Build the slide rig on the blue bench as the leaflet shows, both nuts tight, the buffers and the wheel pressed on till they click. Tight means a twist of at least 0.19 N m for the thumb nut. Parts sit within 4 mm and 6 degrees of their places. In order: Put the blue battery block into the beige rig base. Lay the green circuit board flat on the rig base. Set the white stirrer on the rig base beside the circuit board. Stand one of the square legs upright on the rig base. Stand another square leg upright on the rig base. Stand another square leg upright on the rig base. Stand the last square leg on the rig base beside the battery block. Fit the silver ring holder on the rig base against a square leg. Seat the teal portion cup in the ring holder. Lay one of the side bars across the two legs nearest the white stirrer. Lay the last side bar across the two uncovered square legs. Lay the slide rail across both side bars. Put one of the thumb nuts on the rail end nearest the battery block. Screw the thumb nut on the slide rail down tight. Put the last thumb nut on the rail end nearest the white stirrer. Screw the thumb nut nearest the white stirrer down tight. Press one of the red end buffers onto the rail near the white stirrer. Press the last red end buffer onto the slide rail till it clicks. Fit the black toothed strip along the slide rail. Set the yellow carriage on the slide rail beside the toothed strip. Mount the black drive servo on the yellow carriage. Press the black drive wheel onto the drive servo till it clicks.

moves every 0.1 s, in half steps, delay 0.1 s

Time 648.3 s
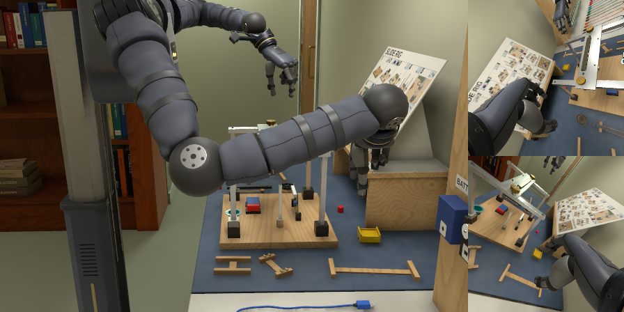C518 R559580461503599514516486598056t515511625i524582626m507582625r490540566l479539559e483557420 L535555578509600501428506569035t515487624i515420625m506457574r490460566l478461559e474496662

R500500500 L528486463501464501500t500494500i500505500m500500501
L524486467503466500500t500497500i500505500r500500501l500500501
L521486473503472500500t500496500i500505500
L515490481501480501500t500496500
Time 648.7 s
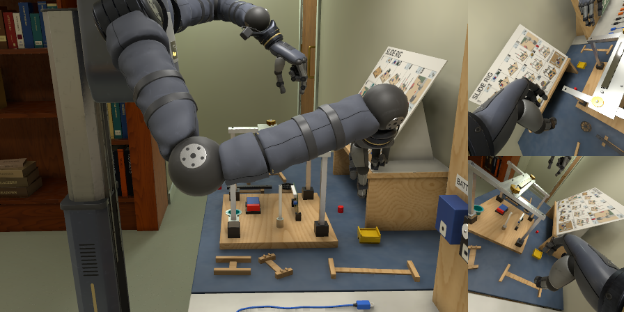C518 R559580461503599514516486598056t515511625i524582626m507582625r490540566l479539559e483556420 L541551571508600505413504549025t515482624i515427625m506457574r490460566l479461560e489493655

L510496487500488500500t500496500
L503498494501494499500i500503499
Lt501492498i501509498m500500498r500500498l500500498
Lt500498500i500502500m500499500r500500499l501500500
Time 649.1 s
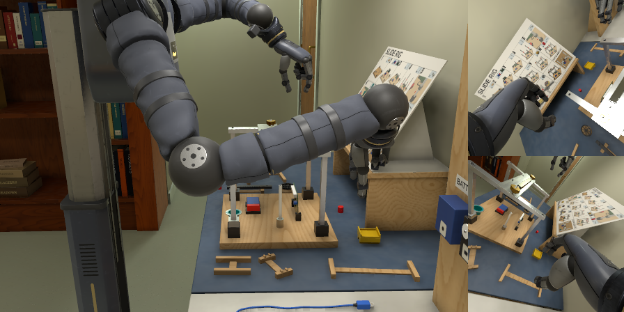C518 R559580461503599514516486598056t515511625i524582626m507582625r490540566l479539559e483556420 L542550568507600507409504541019t515478624i516431625m506457574r490460566l478461560e493492653

L500500500t500494499i500505499m500500499r500500499l501500499
Lt499503501i499495501m500500501r500500501l500500501
L503500500499498501500
L508504497499492504500e511490491
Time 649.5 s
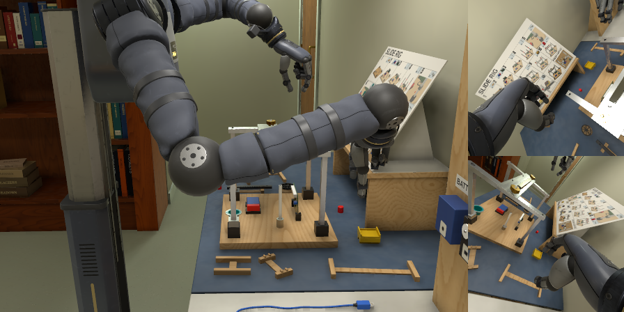C518 R559580461503599514516486598056t515511625i524582626m507582625r490540566l479539559e483556420 L543550568507600507409504541015t515474624i515432625m506456573r490460565l479461559e493492653

L514508491500486508500e527486478
L521510487502480510500e538488470
L528514483500472511500e548488460
L532516476500466514500e556484448
